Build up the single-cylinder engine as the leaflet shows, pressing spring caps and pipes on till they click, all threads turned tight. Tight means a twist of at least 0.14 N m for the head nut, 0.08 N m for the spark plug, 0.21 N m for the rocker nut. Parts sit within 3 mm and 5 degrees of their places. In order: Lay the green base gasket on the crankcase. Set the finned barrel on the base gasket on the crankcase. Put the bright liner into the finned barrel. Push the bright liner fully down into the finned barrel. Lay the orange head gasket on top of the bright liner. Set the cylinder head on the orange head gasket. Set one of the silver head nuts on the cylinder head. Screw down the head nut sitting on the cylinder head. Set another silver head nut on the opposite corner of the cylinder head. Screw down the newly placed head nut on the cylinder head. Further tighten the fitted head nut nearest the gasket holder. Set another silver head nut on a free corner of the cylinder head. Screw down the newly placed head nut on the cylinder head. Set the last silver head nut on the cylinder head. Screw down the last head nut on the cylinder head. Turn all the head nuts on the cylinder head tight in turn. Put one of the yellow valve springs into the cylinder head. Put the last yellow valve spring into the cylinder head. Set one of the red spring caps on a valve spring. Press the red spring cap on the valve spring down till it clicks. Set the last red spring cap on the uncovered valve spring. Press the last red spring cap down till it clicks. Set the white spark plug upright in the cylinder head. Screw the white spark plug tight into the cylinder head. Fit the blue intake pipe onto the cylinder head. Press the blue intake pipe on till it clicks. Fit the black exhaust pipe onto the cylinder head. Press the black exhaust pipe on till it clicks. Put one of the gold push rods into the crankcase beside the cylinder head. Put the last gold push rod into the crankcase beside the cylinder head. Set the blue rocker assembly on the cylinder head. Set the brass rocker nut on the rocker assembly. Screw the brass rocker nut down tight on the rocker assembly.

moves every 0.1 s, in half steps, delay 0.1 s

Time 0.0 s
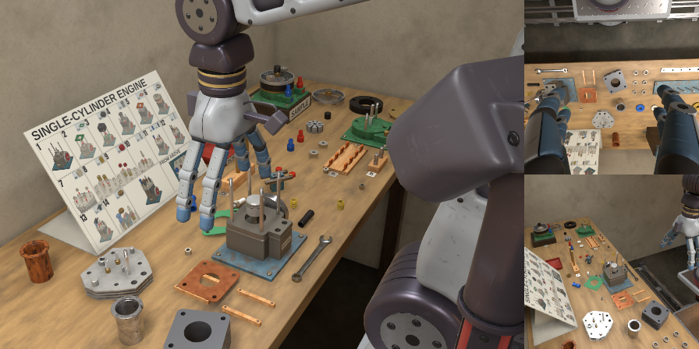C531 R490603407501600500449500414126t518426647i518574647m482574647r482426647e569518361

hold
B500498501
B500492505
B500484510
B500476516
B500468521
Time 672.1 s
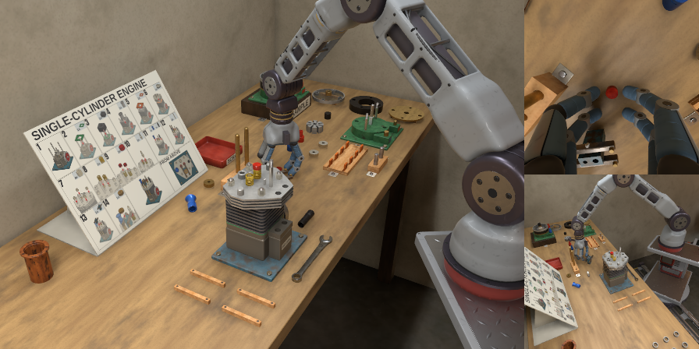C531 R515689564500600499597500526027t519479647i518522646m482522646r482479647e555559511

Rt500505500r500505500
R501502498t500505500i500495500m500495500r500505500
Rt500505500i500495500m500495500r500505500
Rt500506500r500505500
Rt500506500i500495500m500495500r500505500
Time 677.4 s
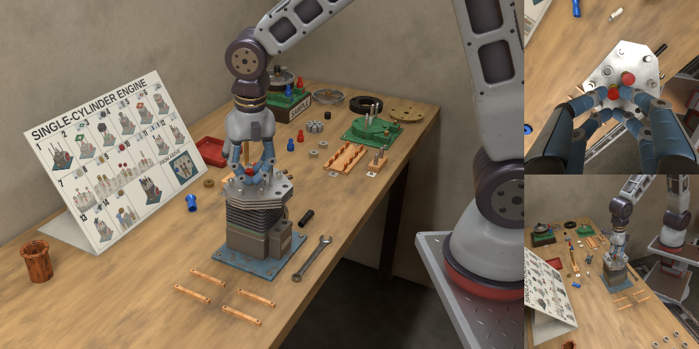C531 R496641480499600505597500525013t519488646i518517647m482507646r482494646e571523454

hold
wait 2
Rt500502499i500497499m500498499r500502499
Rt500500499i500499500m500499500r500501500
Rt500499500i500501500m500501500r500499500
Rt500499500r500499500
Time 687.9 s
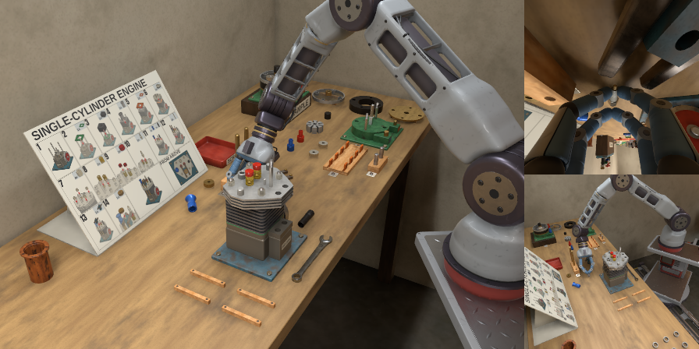C531 R489686528463581454577499436005t518494646i518515646m482505647r482495646e551563510

hold
R500484500
R500460500
R500420500t501511494i500484493m500481490r500519490
R498392499t501506497i500490497m500488494r500512494
R498374499t500505498i500492498m500490496r500510496
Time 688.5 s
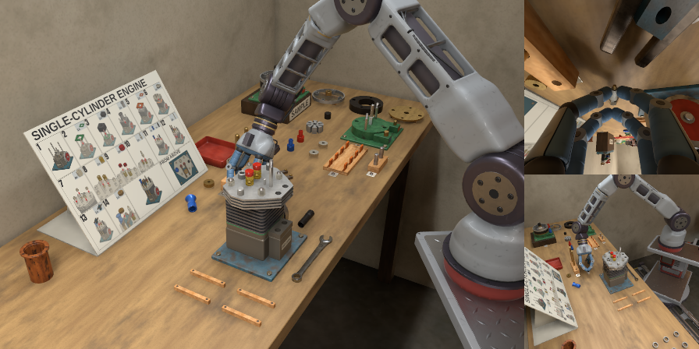C531 R489672528463581455577499436005t519494646i518515646m482505647r482495646e555554505

R499372497501496503500
R502372494507484507500m500489495
R502378487513470514500t500507497i500489496m500487494r500513494
R502408480519450525500t500509496i500487495m500485493r500515493
R504442473521434536500t500510495i500485494m500483491r500517491
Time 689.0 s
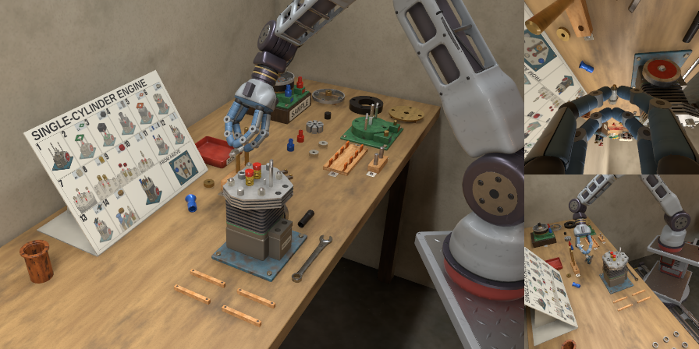C531 R489641526464581454588513454006t518493646i518515646m482506647r482495647e564540494

R503472471522426542500t500512494i500483493m500481490r500519490
R503486471523422545500t500513493i500481491m500479488r500521488
R503494471523422548500i500480491m500478488r500522488
R506496470520422548500t500513493
R506496470521424551500
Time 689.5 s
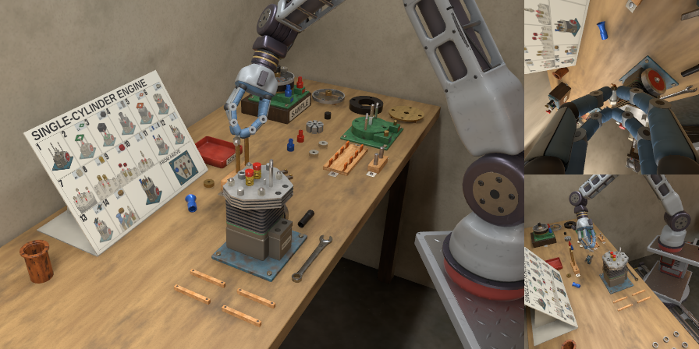C531 R490637518466578447586549516004t518494646i518514646m482505647r482495646e565538491

R504494469520426552500
R504492469520426555500
R504494469519426557500
R504496469518428559500
R504496469518430559500
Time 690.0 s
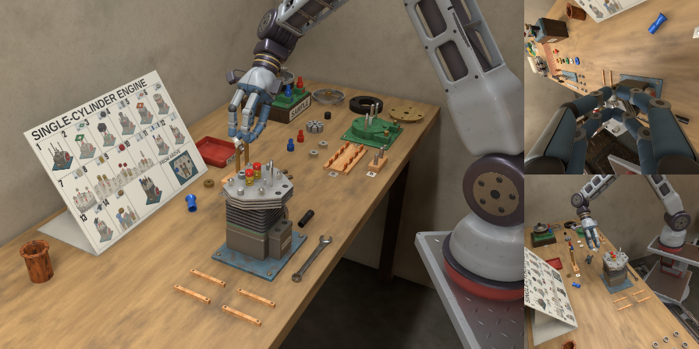C531 R492635509468571437517570570004t518494646i518514646m482505647r482495646e564537491

R503494471518432561500
R503492471517432563500
R506494470517434563500
R506496470518436566500
R504494469517438567500
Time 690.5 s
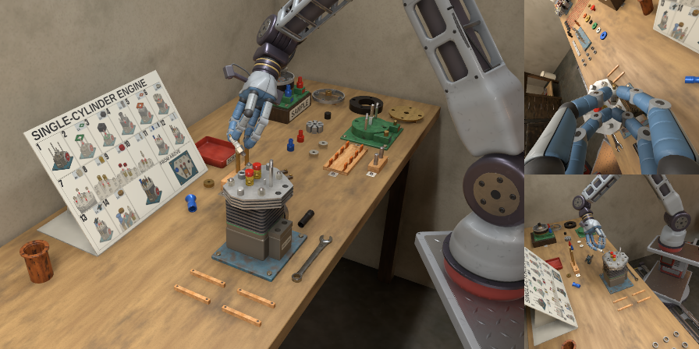C531 R493633501470564429440545566004t518494646i518514646m482505647r482495646e564537490

R503496471515438569500
R505500472511442568500
R503510475506448562500
R503524482502466543500
R501534491501482523500
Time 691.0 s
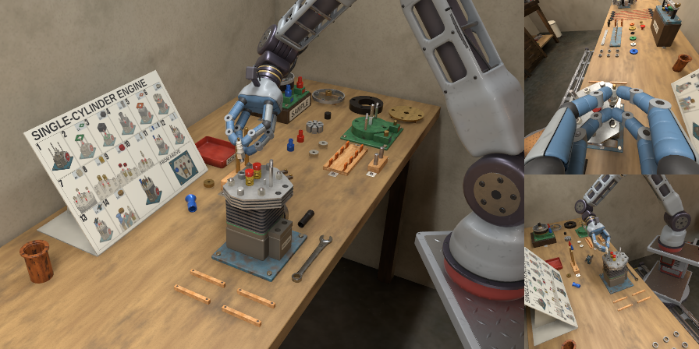C531 R494634494472554421405496531004t518494646i518514646m482505647r482495646e561540492

R501526498t500511494i500484493m500481490r500519490
Rt500507497i500490496m500487494r500513494
R500500500t500505497i500492497m500489495r500511495
hold
hold
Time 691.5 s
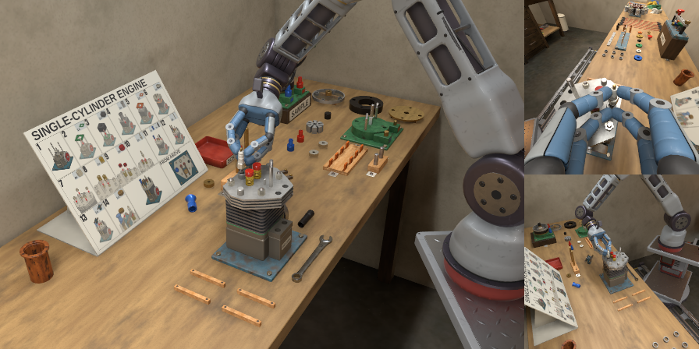C531 R494637494472553420404492528006t518493646i518515646m482506647r482495647e560541493

R502504501501502496500t500506498
R502508501502502494500
R502514501
R500516500501500498500
hold
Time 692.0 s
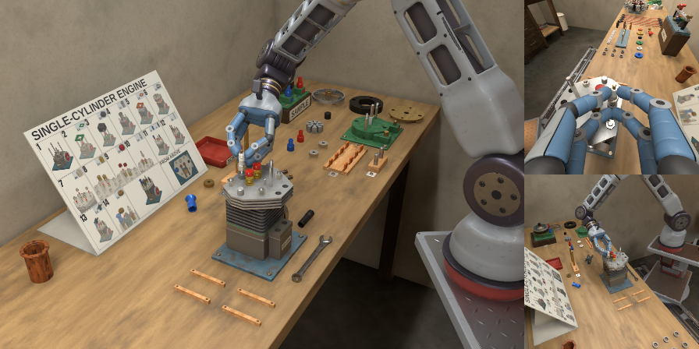C531 R494640494473554421404495529006t518493646i518515646m482506647r482495647e559542493

Rt500507497i500491497m500488495
Rt500509496i500489496m500485493r500514493
Rt500510495i500487495m500483492r500516492
Rt500508496i500489496m500486494r500513494
Rt500502499i500496499m500496498r500505498
Rt500499500i500501500m500501500r500499500
Rt500499500
Rt500499500i500501500m500501500r500499500
Rt500499500i500501500r500499500
Rt500497500i500503500m500503500r500497500
Rt500492500i500508500m500508499r500492499
Rt500490500i500509500m500511499r500489499
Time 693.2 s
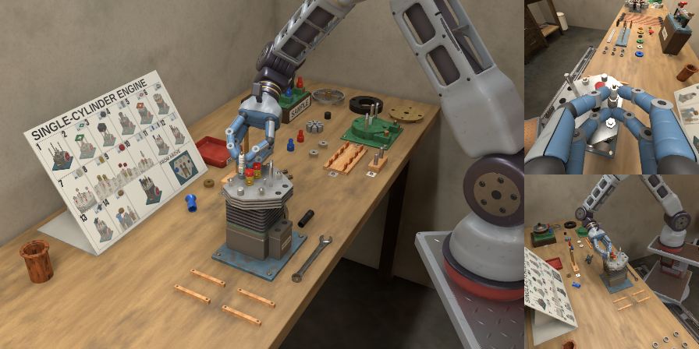C531 R494640494473555421404495529014t518489646i518519646m482510647r482490647e559542493

R500500500t500493500i500506500
Ri500502500m500505500
Ri500499500
Ri500498500
Ri500497500
Ri500497500
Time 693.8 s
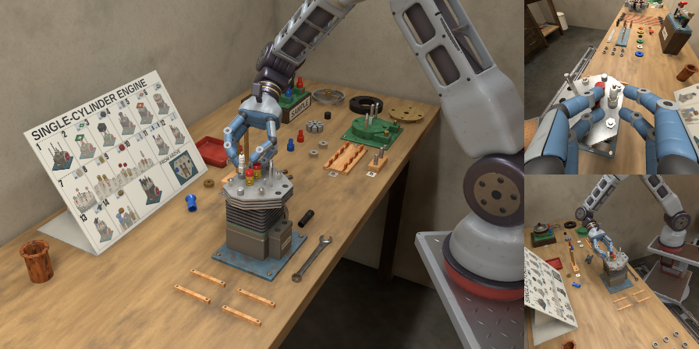C531 R494640494473555421404495529025t518482646i518523646m482518647r482481646e559542493

Ri500497500
Ri500497500
R500500500503500499500t500501500i500499500m500499500r500501500
R500498500516502494500i500497500r500502500
R498492499532502488500t500503499i500495498m500494498r500506498
R498488499547502484500t500513495i500480493m500480492r500520492
